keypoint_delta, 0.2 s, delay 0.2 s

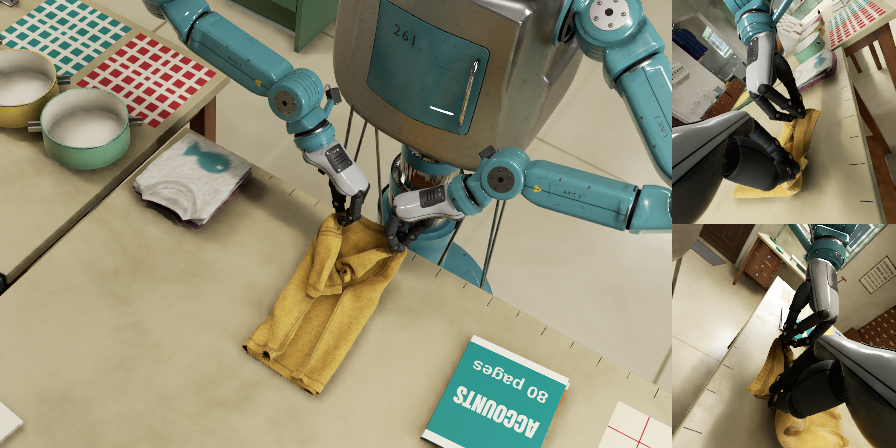R 137 1290 1093, 6 100 -6, 69 -8 -72, 0, tips 14 38 125, 21 51 126, 3 50 125. L 230 1285 1041, -11 99 0, 99 11 3, 0, tips 12 -45 123, 21 -46 124, 1 -51 127. Base. Camera 2166, 7 77 64, 100 -9 0

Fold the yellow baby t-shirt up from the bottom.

R484471471497501503495502502t505536482i497477489m502490494 L478467475506501498506502498t506471485i497520489m504513493
